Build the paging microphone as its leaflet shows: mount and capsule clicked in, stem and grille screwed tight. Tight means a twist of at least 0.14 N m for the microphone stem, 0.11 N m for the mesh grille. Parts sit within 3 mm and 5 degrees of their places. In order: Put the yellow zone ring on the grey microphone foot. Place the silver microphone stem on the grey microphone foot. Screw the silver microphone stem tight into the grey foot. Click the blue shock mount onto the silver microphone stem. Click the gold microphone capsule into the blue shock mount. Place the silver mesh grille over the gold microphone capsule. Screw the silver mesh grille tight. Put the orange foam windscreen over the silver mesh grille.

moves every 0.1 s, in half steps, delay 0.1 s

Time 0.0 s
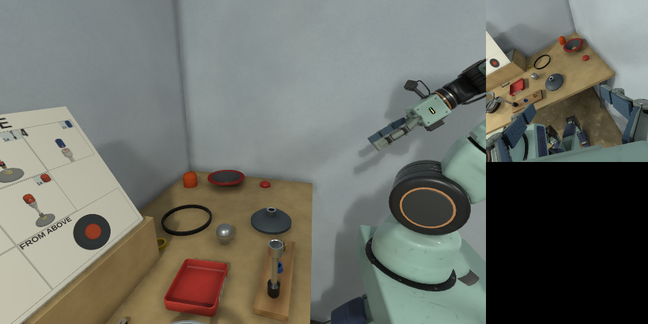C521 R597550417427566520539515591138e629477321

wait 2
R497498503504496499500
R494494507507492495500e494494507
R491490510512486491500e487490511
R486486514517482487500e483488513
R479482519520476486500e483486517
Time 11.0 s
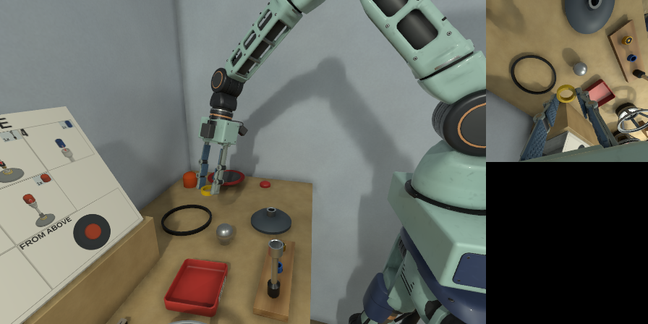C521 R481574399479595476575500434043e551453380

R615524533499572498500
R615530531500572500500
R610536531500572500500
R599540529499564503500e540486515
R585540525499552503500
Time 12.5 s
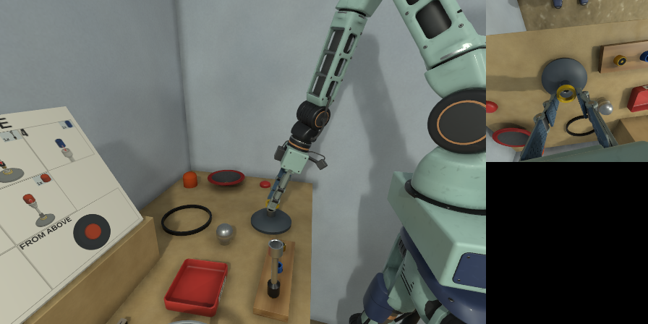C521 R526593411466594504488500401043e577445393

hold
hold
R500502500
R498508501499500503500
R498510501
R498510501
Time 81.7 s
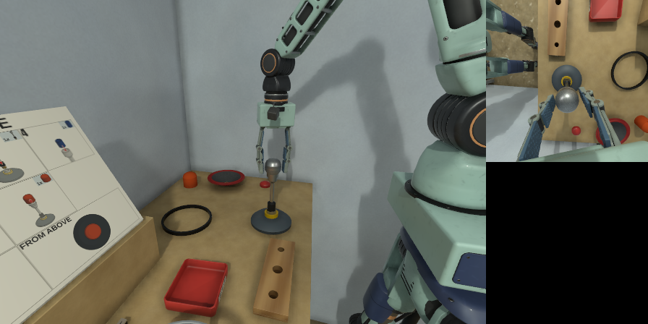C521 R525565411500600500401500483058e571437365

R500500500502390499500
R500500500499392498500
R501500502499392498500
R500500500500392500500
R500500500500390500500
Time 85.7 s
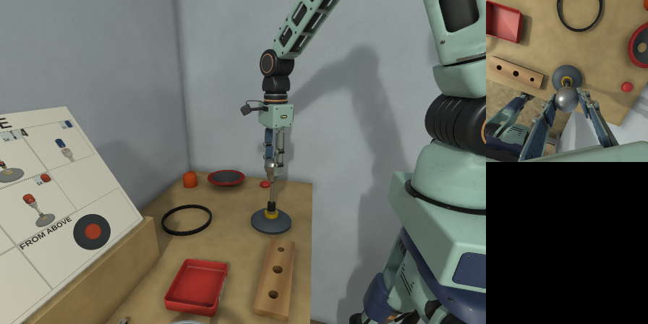C521 R525565411500600500474500597046e566439358

R499500498500588500500
R499500498500562500500
R499500498500534500500
hold
hold
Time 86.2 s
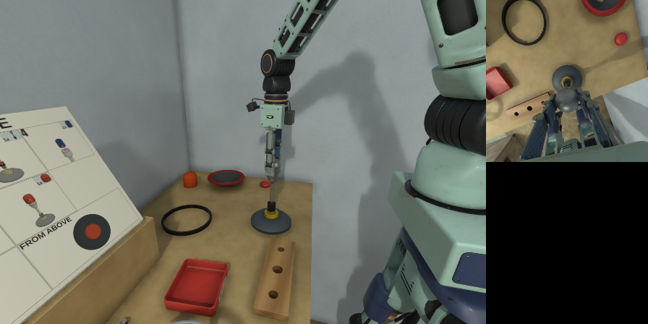C521 R525565412500600500542500591046e562440354

R499500498500480500514
R499500498500456500512
R500500500500426500500
R501500502502402499500
R501500502502394499500
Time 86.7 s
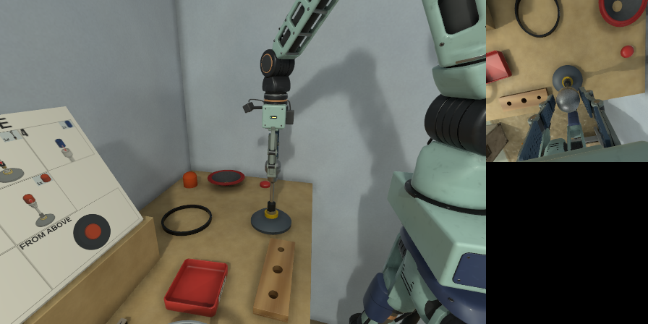C521 R524565411500600500512500599058e564439356

R502500499500392500500
R500500500500392500500
R501498502500390500500
R500498500500392500500
R500500500500392500500
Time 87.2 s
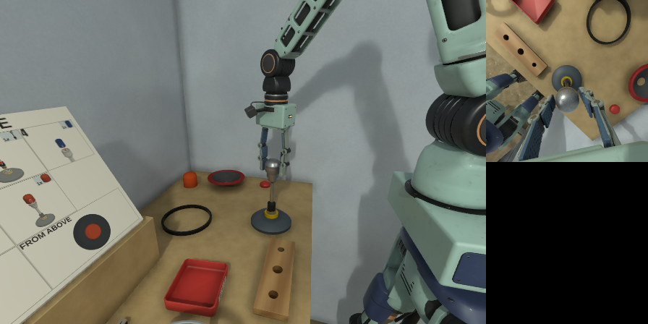C521 R525565411500600500421500561058e569437362

R500500500501390497500
R500500500501390497500
R500500500500390500500
R501500502500390500500
R500500500500392500500
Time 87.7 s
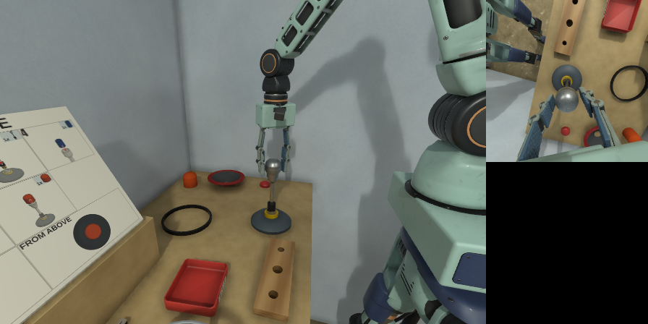C521 R525565411500600500407500463058e572437366

R500500500499390498500
R500500500499392498500
R500500500502390499500
R500500500502390499500
R500500500500392500500
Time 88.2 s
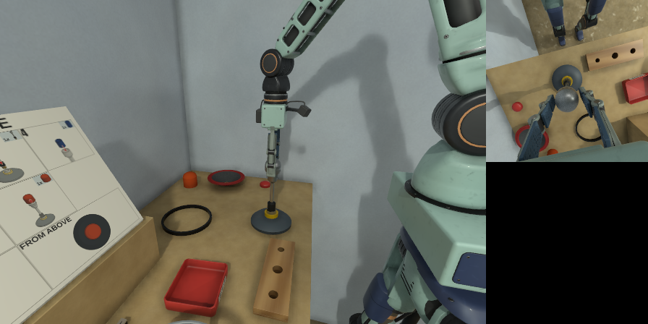C521 R525565411500600500485500401058e575436369

R500500500500392500500
R500500500500390500500
R500500500500390500500
R501500502502392499500
R500500500502394499500
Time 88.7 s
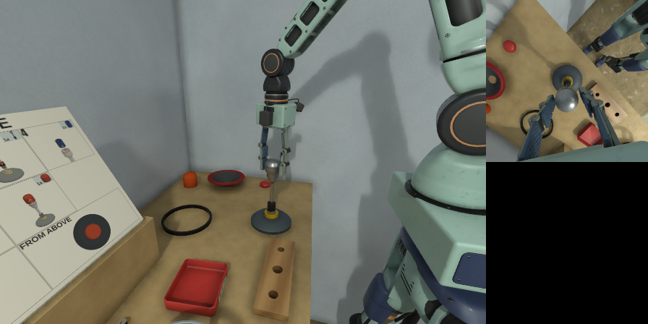C521 R525565411500600500570500429058e578436373

R500500500501394497500
R500500500499414498500
R500500500500442500481
R500500500500486500500
R500500500500530500500
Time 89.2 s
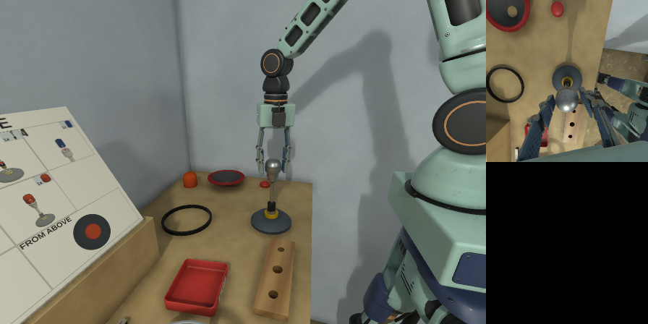C521 R525565411500600500599500515058e579436375

R500500500500570500500
R500500500501596502500
R500500500499610503500
R500500500499612503492
R500500500500610500500
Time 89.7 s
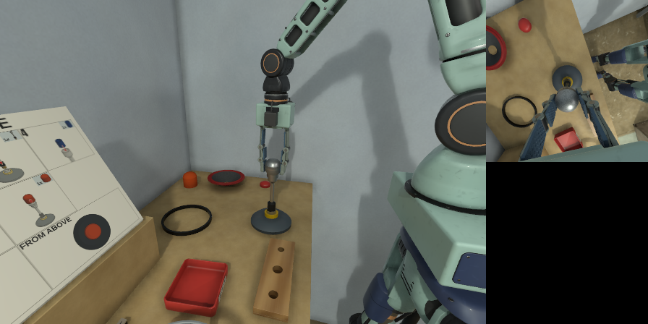C521 R525565411500600500587500451046e578436373

R500500500500610500500
R500500500501608502500
R500500500501608502500
R500500500500610500500
R500500500500608500500e487502482
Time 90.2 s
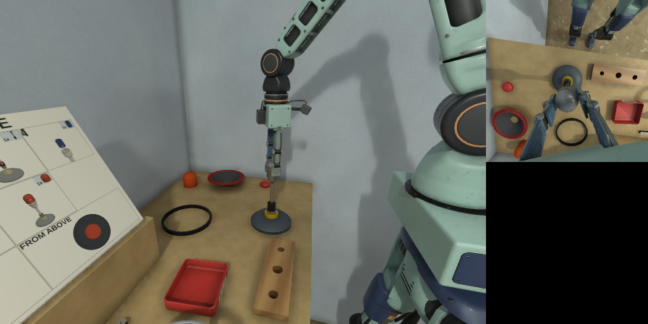C521 R525565411500600500502500400046e576436370

R500500500501610502500
R500500500501610502500
R500500500498606501500
R500500500498608501500
R500500500501610502500
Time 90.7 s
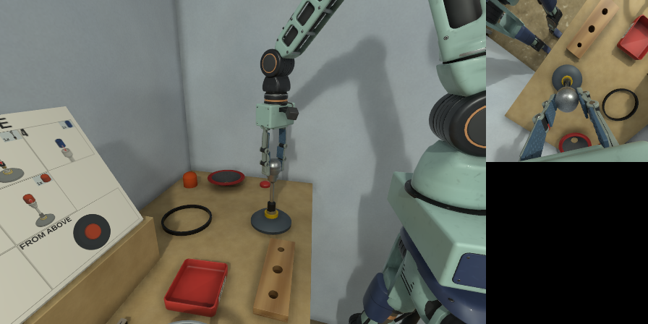C521 R525565411500600500415500447046e572437366

R500500500501608502500
R500500500499610503500
R500500500499608503500
R500500500501610502500
R500500500501608502500
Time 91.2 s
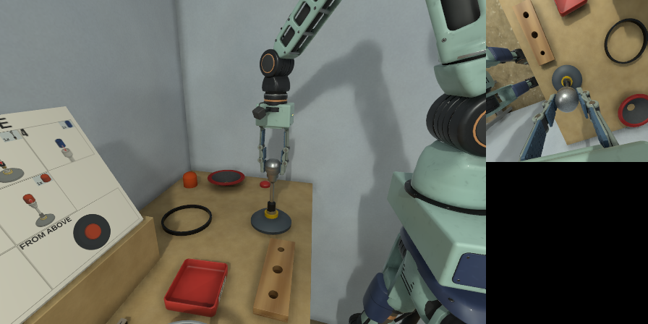C521 R525565411500600500407501537046e569438362

R500502500501608502500
R500502500501610502500
R500502500502610499500
R499502498502604499500
R500502500500588500500e479508474
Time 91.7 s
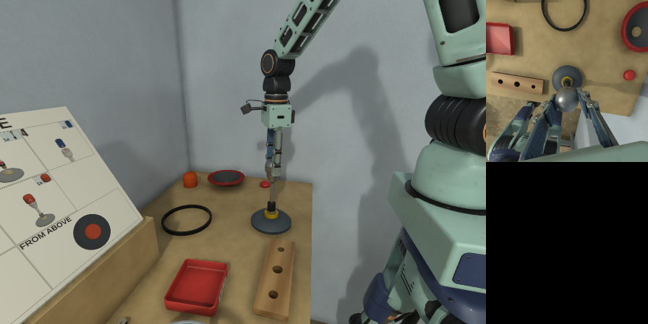C521 R525565412500600500494500600046e565439358

R500502500500562500500
R499500498502532499500
hold
hold
hold
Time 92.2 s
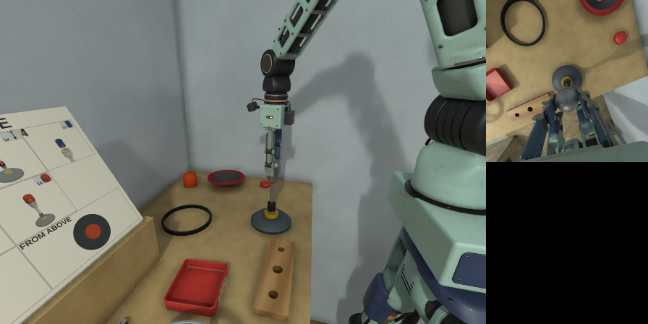C521 R525565412500600500543500590046e562440353

R500500500500480500515
R500500500500456500512
R500500500502428499500
R500500500502402499500
R500500500500392500500
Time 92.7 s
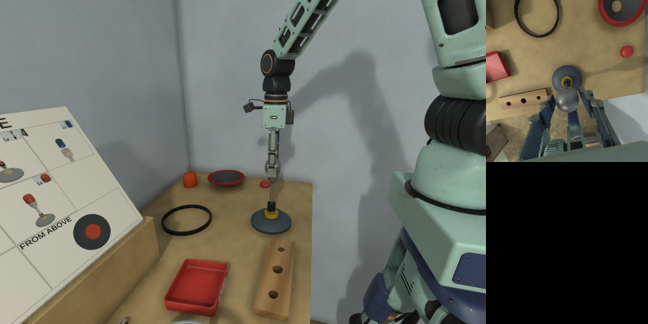C521 R525565411500600500512500599058e564440356

R500500500500392500500
R501500502502392499500
R500500500502392499500
R500500500499392498500
R500500500499392498500
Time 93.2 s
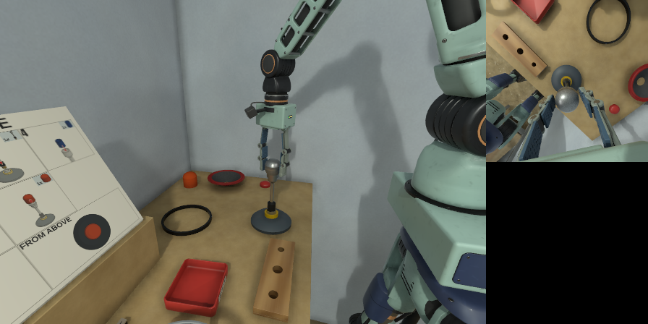C521 R525566411500600501421499561058e569438361

R500500500500390500500
R500500500500390500500
R500500500500390500500
R500500500500390500500
R502500499502392499500
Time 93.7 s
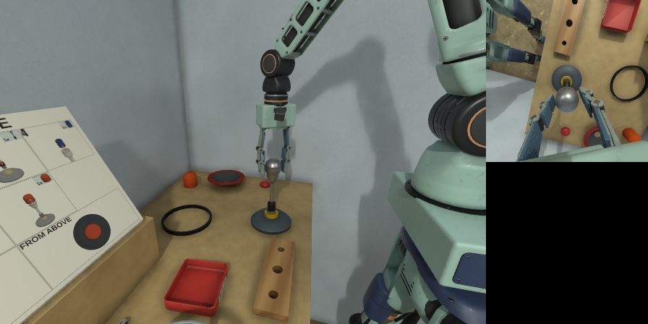C521 R524566411500600500407500463058e572437366

R500500500502390499500
R500500500499392498500
R499500503499390498500
R501500502500392500500
R500500500502390499500
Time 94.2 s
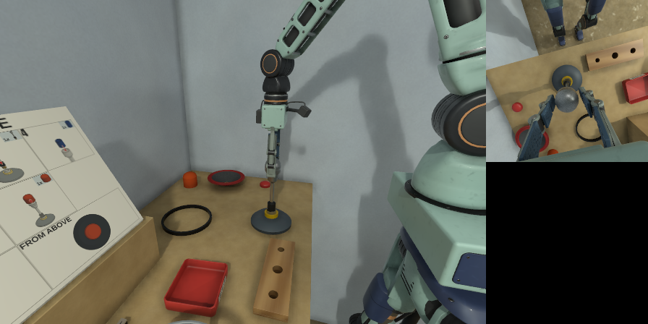C521 R525566411500600500484500401058e575437369

R500500500502392499500
R500500500500390500500
R500500500500392500500
R500500500502390499500
R500500500501390497500
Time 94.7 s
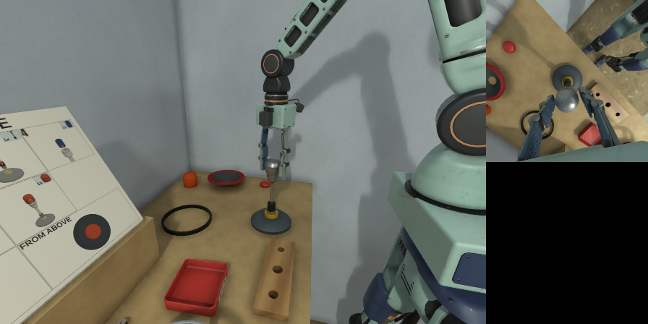C521 R525566411500600500577500436058e577436373

R500498500499396498500
R500500500500414500500
R500500500500442500481
R499500498500486500500
R500500500500530500500
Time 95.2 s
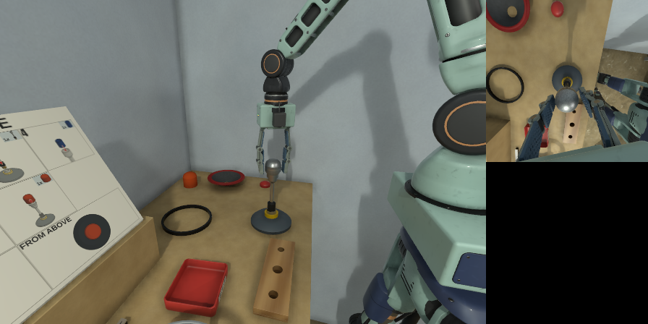C521 R525565411500600500599500515056e579437375

R500500500500568500500
R500500500500594500500
R500500500499606503492
R500500500499608503500
R500502500501608502500
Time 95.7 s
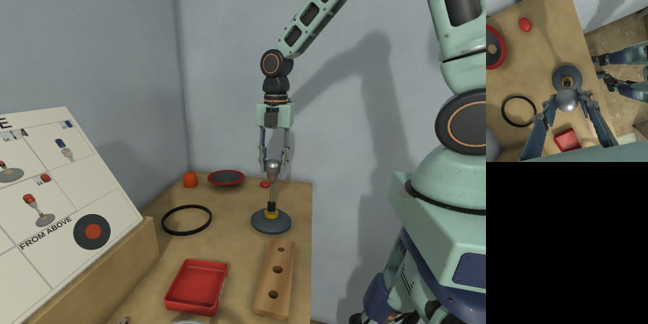C521 R525565411500600500588500453046e578436373

R500502500500606500500
R500502500501606502500
R500504500501606502500
R500504500501606502500
R500504500500606500500
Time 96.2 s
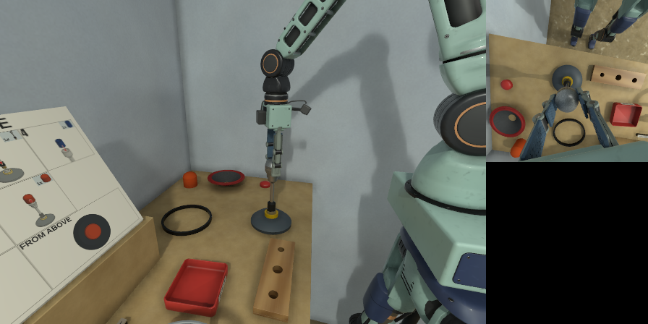C521 R525565411500600500506500400046e575437370

R500504500500608500500
R500506500500608500500
R500506500501604502500
R500506500501606502500
R500506500498608501500e481504484
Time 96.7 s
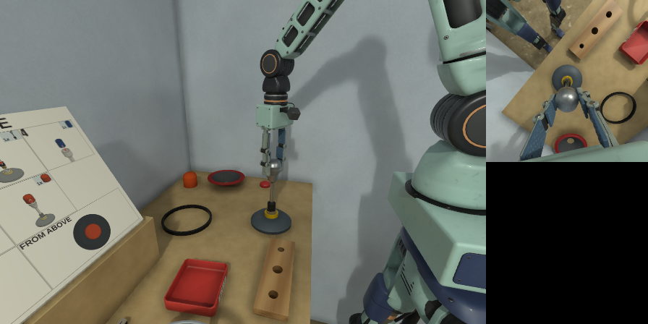C521 R525566411500600500419500441046e573437367

R500506500498608501500
R500506500501606502500
R500506500501604502500
R500506500499606503500
R500506500500606500500
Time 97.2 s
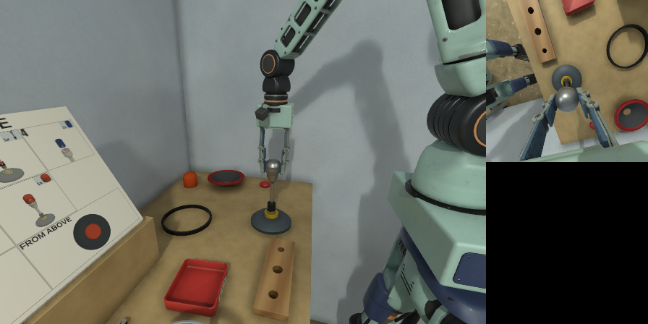C521 R525566411500600500408500538046e569438362

R500506500500606500500
R500506500500604500500
R500506500500592500500
R500506500500580500500
R501506497501562502500
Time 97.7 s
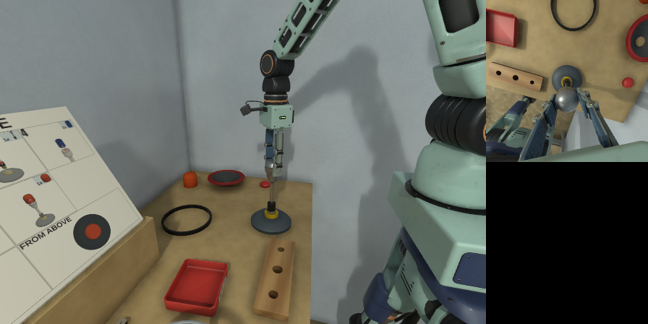C521 R525566412500600500479500598046e565439358

R501506497501550502500
R500506500500538500500
R500506500499528498500
R501506497500516500500
hold
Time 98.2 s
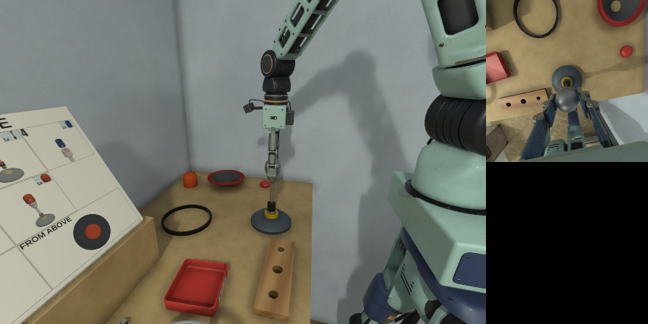C521 R525566412500600500524500597046e562440355

hold
R499506498499530498500
R499506498499560498500
R501506497500558500500
R501506497498542501500
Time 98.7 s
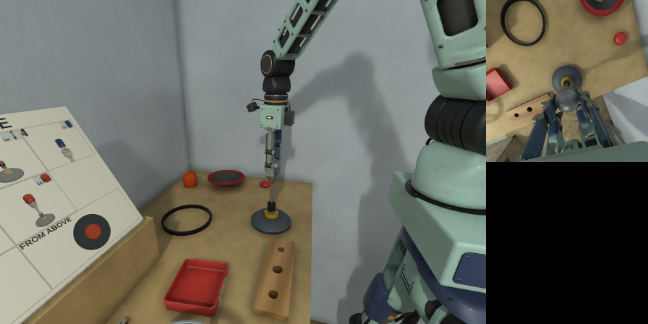C521 R525566412500600501548500588046e561441353

R499506498498528501500
R499506498499520498500
R501506497500510500500
hold
hold
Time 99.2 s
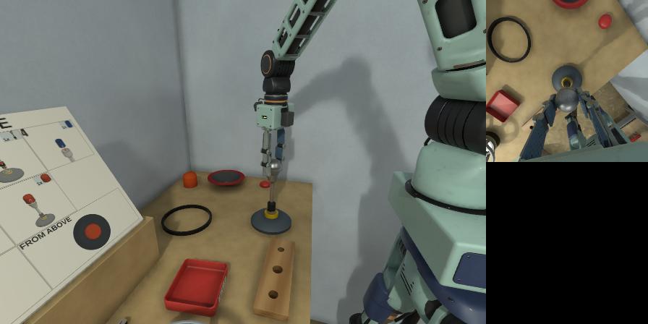C521 R525566412500600501569500572046e559442351

R500500500500500500500
hold
hold
hold
R500504500499480498515
R499506498499456498513
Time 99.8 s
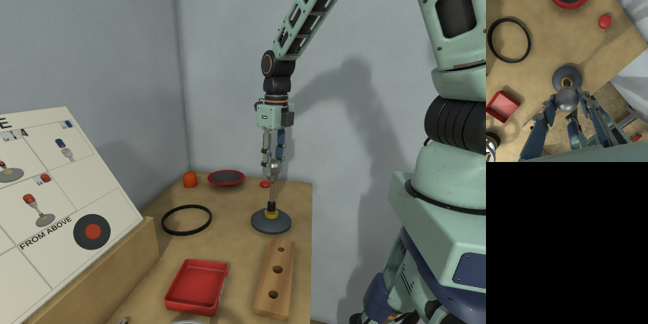C521 R525566412499600501569500572046e559442351

R501506497500434500500
R502502499500416500500
R501498502500408500500
R498500501500408500500
R500500500500410500500
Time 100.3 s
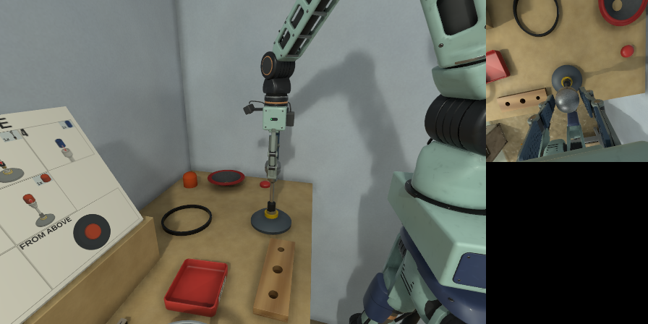C521 R525566411500600500512500599059e563440356

R502500499500410500500
R500500500500424500500
R498500501500444500480
R498500501500480500500
R500500500500516500500
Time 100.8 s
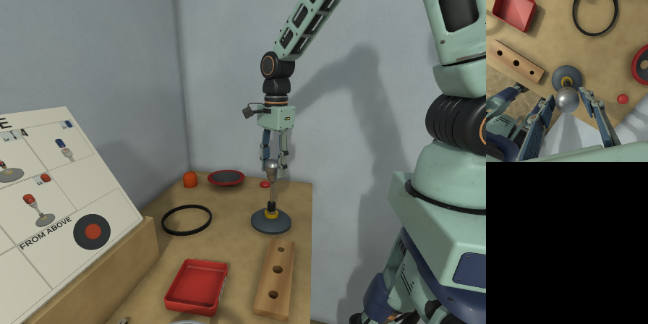C521 R525567411500600500442500581059e566438360

R502500499500554500500
R500500500500578500500
R500500500500568500500
R500500500500548500492
R500500500500532500500
